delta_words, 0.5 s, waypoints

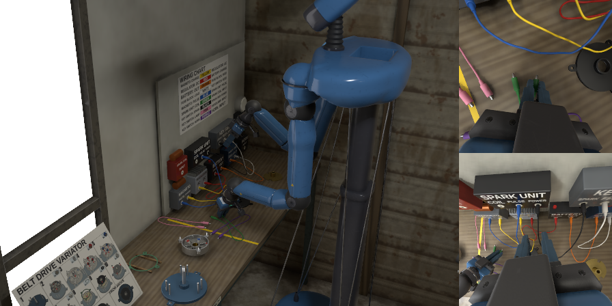R -2 986 2309, -52 84 15, 27 0 96, 26. L -28 1239 2076, -27 87 42, 85 1 53, 11. Base. Camera 1256, 0 41 91, 100 -1 0

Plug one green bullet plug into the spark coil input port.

R right 0 L up 14 near 1 tipaway 0 close 11 B500500500
